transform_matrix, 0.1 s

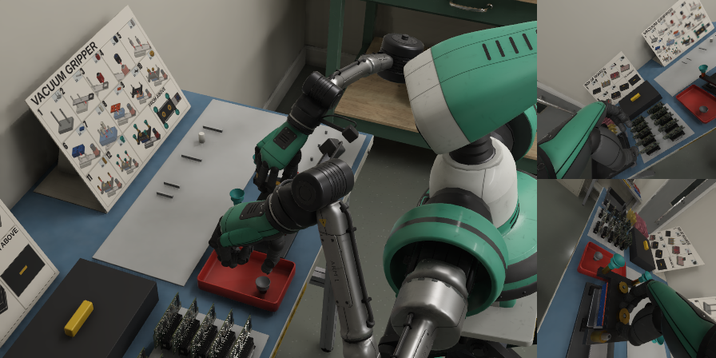R 437 -16 109, 15 -7 -99, 42 91 0, 22, tips 15 28 124, 24 65 126, 7 66 126, -10 40 66, -22 39 59. L 321 400 349, 0 0 -100, -100 0 0, 34, tips 15 -23 124, 24 -71 125, 7 -71 125, -10 -40 66, -21 -39 60. Base. Camera 28 1088 1169, 27 -70 -66, -93 -37 0
right matrix: -0.894 0.424 0.148 0.437 0.417 0.906 -0.074 -0.016 -0.166 -0.005 -0.986 0.109; gripper: 0.022; thumb: 0.015 0.028 0.124; index: 0.024 0.065 0.126; middle: 0.007 0.066 0.126; ring: -0.010 0.040 0.066; little: -0.022 0.039 0.059
left matrix: -0.001 -1.000 -0.001 0.321 -1.000 0.001 0.000 0.400 0.000 0.001 -1.000 0.349; gripper: 0.034; thumb: 0.015 -0.023 0.124; index: 0.024 -0.071 0.125; middle: 0.007 -0.071 0.125; ring: -0.010 -0.040 0.066; little: -0.021 -0.039 0.060
base: 0.000 0.000 0.000

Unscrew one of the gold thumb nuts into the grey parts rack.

right matrix: -0.939 0.306 0.156 0.437 0.301 0.952 -0.055 -0.016 -0.166 -0.005 -0.986 0.109; gripper: 0.006; thumb: 0.016 0.039 0.121; index: 0.023 0.062 0.124; middle: 0.006 0.061 0.124; ring: -0.010 0.040 0.064; little: -0.021 0.039 0.057
left matrix: -0.001 -1.000 -0.001 0.321 -1.000 0.001 0.000 0.400 0.000 0.001 -1.000 0.350; gripper: 0.033; thumb: 0.015 -0.022 0.124; index: 0.024 -0.071 0.126; ring: -0.011 -0.040 0.066
